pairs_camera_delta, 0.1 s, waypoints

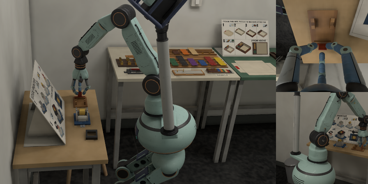R -335 -3 2166, -8 88 46, -94 -22 26, 27, tips 0 -23 147, 18 10 147, -18 10 147. Base. Camera 1070, 8 -89 -46

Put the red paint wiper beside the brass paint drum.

position x=+0 y=+4 z=+2 rotation rx=+0.2 ry=-0.2 rz=+0.0 grip=+1 thumb thumb_x=+0 thumb_y=+0 thumb_z=+0 index index_x=+0 index_y=+1 index_z=+0 middle middle_x=+0 middle_y=+0 middle_z=+0 | base forward=+0 left=+0 turn_left=+0.0
